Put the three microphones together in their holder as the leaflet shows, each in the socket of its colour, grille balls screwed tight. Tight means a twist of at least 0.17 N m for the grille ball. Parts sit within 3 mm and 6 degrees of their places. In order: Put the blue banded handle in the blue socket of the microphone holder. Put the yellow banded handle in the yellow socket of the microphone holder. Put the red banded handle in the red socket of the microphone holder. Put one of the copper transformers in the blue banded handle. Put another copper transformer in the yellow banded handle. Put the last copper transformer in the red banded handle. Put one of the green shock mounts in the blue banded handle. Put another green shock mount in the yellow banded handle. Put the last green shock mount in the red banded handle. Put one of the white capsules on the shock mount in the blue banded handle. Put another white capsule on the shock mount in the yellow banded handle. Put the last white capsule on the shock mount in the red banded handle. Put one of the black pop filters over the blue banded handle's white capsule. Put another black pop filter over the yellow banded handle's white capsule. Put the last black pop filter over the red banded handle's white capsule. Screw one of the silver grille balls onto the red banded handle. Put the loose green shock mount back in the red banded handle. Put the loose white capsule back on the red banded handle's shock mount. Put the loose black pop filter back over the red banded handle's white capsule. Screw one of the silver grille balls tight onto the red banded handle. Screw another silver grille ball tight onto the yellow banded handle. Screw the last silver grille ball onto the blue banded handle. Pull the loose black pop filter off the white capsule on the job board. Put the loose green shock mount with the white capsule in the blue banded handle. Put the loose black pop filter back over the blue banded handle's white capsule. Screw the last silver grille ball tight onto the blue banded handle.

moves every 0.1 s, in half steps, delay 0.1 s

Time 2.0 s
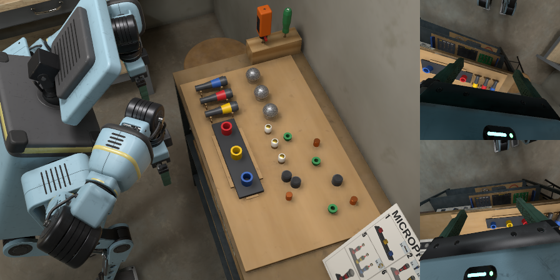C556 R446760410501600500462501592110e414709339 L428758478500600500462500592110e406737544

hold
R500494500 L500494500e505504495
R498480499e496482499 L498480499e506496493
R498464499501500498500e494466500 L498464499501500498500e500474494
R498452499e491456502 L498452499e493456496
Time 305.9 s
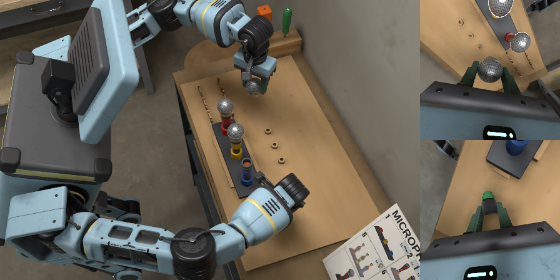C556 R517811395479597513553500585030e472740340 L513764475500600500415500553050e452725520

R498494493487482476500
R498492493487484476500
R495494495488486474500
R495494495488486472500
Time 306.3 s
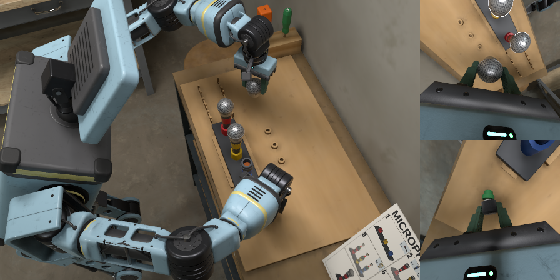C556 R517810394497600502542500591030e470734337 L513764475500600500415500553050e452725520

R495494495488488474500
R495494497490490475500e491468496
R494496499490490475500
R494496499490492475500
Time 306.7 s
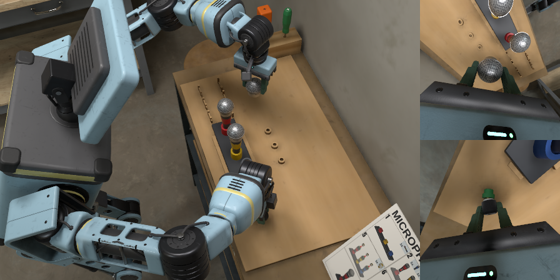C556 R516809393518598493534500594030e468728336 L513764475500600500415500553050e452725520

R494496500490496473500
R494498500492496473500
R494498500492498473500e499494504
R494498500490500473500e503508503
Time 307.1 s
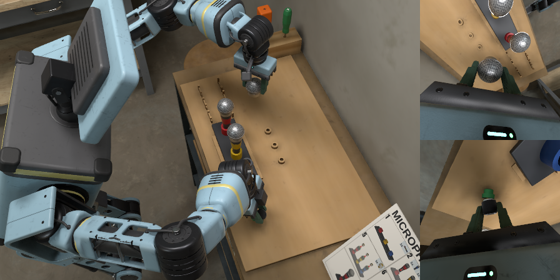C556 R514808393538592488532499595030e468724336 L513764475500600500415500553050e452725520

R493500502490500475500
R494502500490500475500
R494502500490500473500
R494504500490500473500e510518517 L500500500
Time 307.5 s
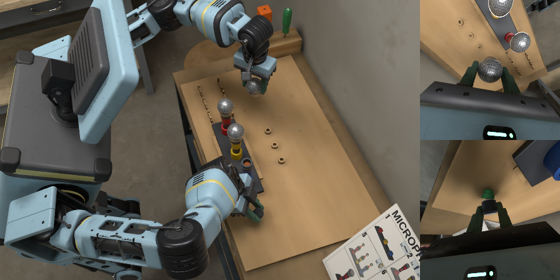C556 R513807394556581481532500595030e469725339 L513764475500600500415500553050e452725520

R494504500490500473500e512528511
R494504500492500475500
R496504499493500480500
R498504500495500486500
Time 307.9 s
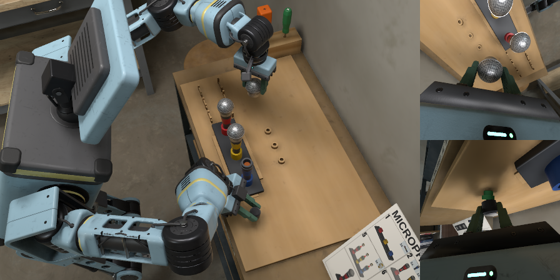C556 R511807394569568477532500595030e471729342 L513764475500600500415500553050e452725520

hold
hold
hold
R500502500
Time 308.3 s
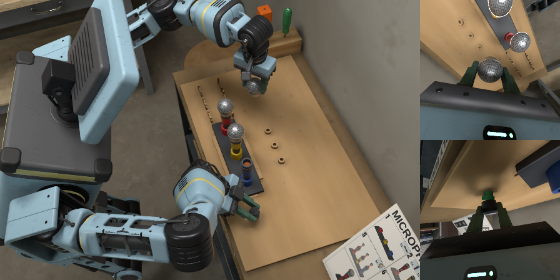C556 R511808395571566477532500595030e471729343 L513764475500600500415500553050e452725520

R499504504
R499506506498500500500
R499506504
R500504502
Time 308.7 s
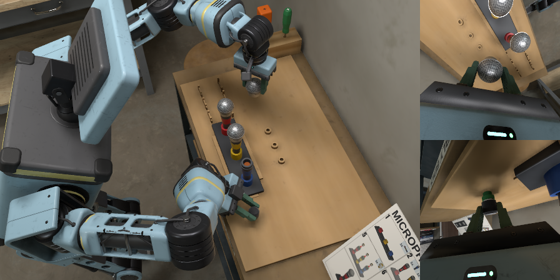C556 R511809395571566476532500595030e472730345 L513764475500600500415500553050e452725520

R500504500
hold
hold
hold
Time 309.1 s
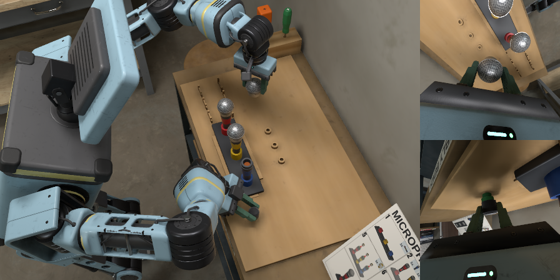C556 R511809395571566476532500595030e472731345 L513764475500600500415500553050e452725520

R500498500
hold
R500496498
R500492498
R500492500
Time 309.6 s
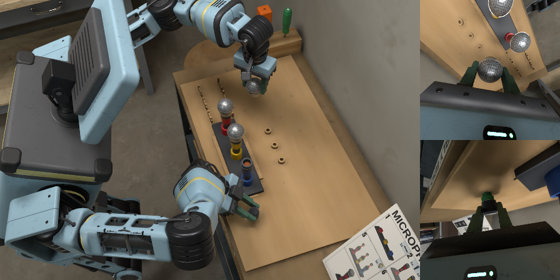C556 R511808395571566476532500595030e471730344 L513764475500600500415500553050e452725520

R500492500
hold
hold
hold
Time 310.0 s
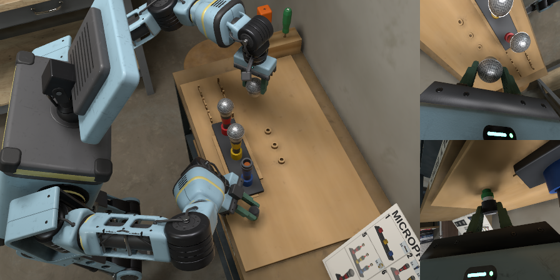C556 R511807395571566476532500595030e471730344 L513764475500600500415500553050e452725520

R500492500
R500484500
R500480500
R500482500
R500484500
